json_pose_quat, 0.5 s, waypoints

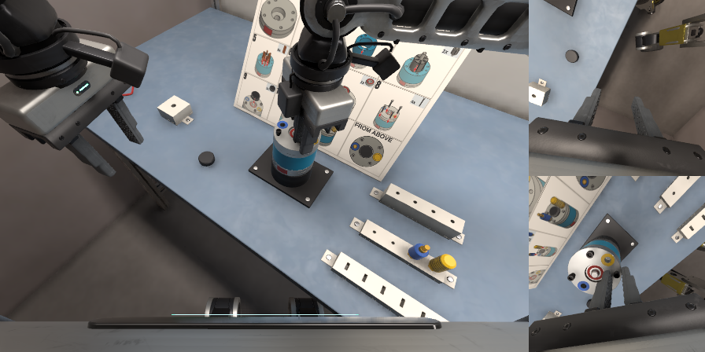R 372 -65 147, 0 0 -100, -94 -33 0, 17. L 313 199 195, 0 0 -100, -93 36 0, 50. Base. Head 0 57. Camera 110 0 447, 54 0 -84, 0 -100 0
{"right": {"position": [0.372, -0.065, 0.147], "rotation": [0.000, -0.815, 0.580, 0.000], "gripper": 0.017}, "left": {"position": [0.313, 0.199, 0.195], "rotation": [0.001, 0.565, -0.825, 0.000], "gripper": 0.050}, "base": [0.000, 0.000, 0.000], "head": [0.000, 1.000]}

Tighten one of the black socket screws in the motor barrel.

{"right": {"rotation": [0.000, -0.896, 0.444, 0.000]}, "head": [0.000, 0.998]}
